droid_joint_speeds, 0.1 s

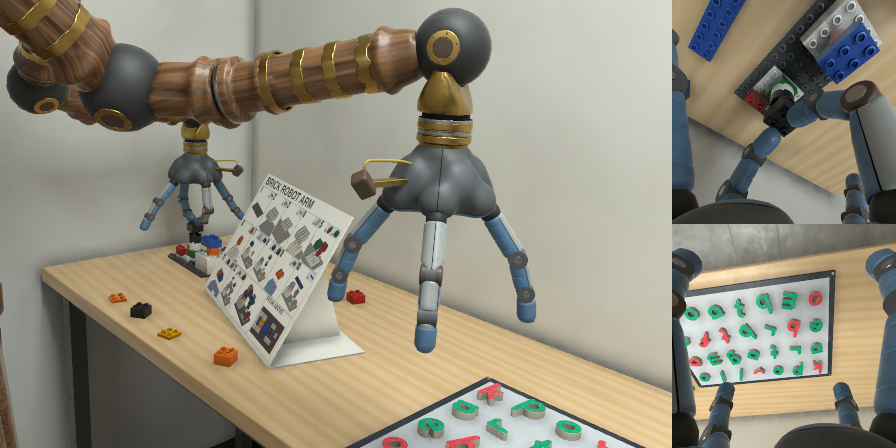R joints -73 50 77 95 -50 -103 -103, 630 27 269, 0 0 -100, 0 100 0, 195, tips 0 -110 179, 109 0 179, 0 109 179, -109 0 179. L joints -37 -46 92 81 46 -85 77, 20 842 102, 0 -1 -100, 74 -67 0, 18, tips 0 18 163, 133 0 168, 0 -19 163, -133 0 167. Torso joints 584. Base. Camera 635 -711 540, -16 96 -25, 98 17 5

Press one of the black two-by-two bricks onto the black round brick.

[0.00, 0.00, 0.00, 0.00, 0.00, 0.00, 0.00, 0.00, 0.000, 0.000, 0.000, 0.000, 0.000, 0.000, 0.000, 0.000, 0.000, 0.000, 0.000, 0.000, -0.01, 0.00, -0.01, -0.01, -0.01, 0.02, -0.02, 0.99, 0.000, 0.000, 0.000, 0.000, 0.000, 0.000, 0.000, 0.000, 0.000, 0.000, 0.000, 0.000, 0.000, 0.000, 0.000, 0.00]
